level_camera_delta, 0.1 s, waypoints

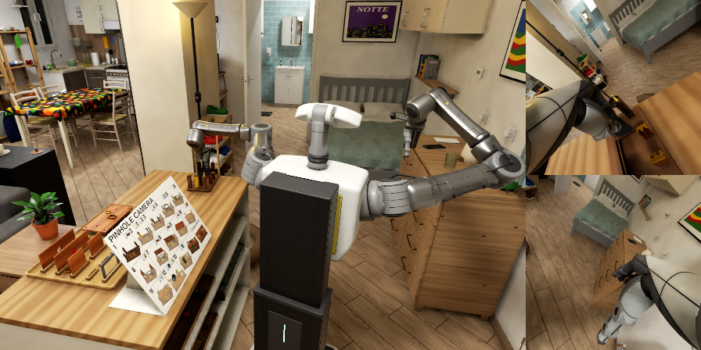R 605 481 1287, 0 100 0, 44 0 90, 104, tips 9 -10 133, 25 112 135, 7 113 135, -11 113 131. L -305 718 1654, 0 100 7, -9 7 -99, 0, tips 17 -43 134, 18 -56 135, 7 -49 68, -11 -47 60. Base. Camera 808, 0 42 91, 100 0 0

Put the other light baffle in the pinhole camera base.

R500500500 L500504502498500500500t502469485i507533482m500500501r500500500 B500500500
